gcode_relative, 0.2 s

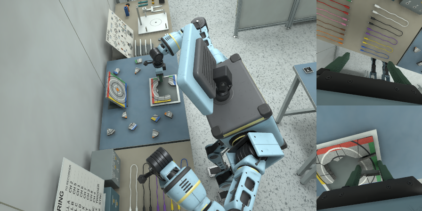R 319 -533 912, 0 0 -100, -13 -99 0, 48. L 418 271 1172, -1 0 -100, 0 -100 0, 110. Base. Camera 372 616 2158, 1 -59 -80, -97 19 -15

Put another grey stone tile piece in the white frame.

T1 G91 G1 X0.0 Y0.1 Z-4.2 A0.0 B0.0 C0.0 S38.6
